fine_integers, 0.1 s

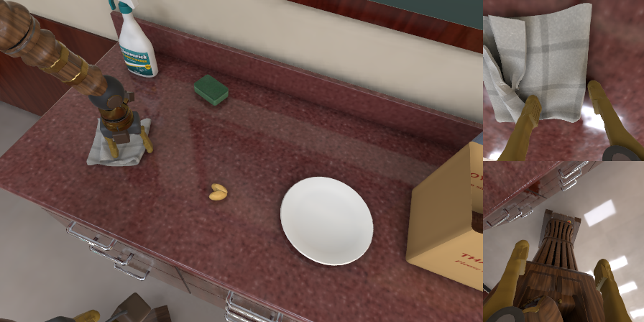R 298 18 1143, 0 -1 -100, 0 -100 1, 100. L 386 499 897, 0 1 -100, 98 -18 0, 74. Camera 443 -20 1574, 25 47 -85, 92 -39 6
29787,1763,114336,31357,-2,7,10000,38649,49934,89693,-24126,-20062,-79,7402

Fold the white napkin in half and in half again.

29871,1864,114325,31362,-1,19,10000,38260,50078,89166,-24125,-20072,-51,9999
